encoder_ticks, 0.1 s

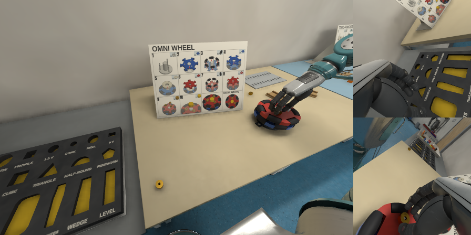R joints 86 99 -63 85 132 -98 -86, 365 -521 95, 2 4 -100, 20 98 4, 26, tips 15 26 124, 24 67 125, 7 68 125. L joints -28 79 83 130 111 -88 1, 363 361 173, 0 0 -100, -82 58 0, 31, tips 15 -24 125, 24 -70 126, 6 -70 125. Torso joints 177. Base. Head -23 44. Camera 202 -32 383, 66 -27 -70, -38 -92 0
3032,3171,1326,3011,3547,937,1068,26,15,26,124,24,67,125,7,68,125,1729,2944,2992,3526,3308,1043,2055,31,15,-24,125,24,-70,126,6,-70,125,177,0,0,2048,1791,2552

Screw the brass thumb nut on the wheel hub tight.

3031,3080,1362,2940,3496,773,919,27,15,26,124,24,67,125,6,68,125,1729,2943,2993,3527,3308,1042,2056,31,15,-24,125,24,-70,126,6,-69,125,177,0,0,2048,1793,2552
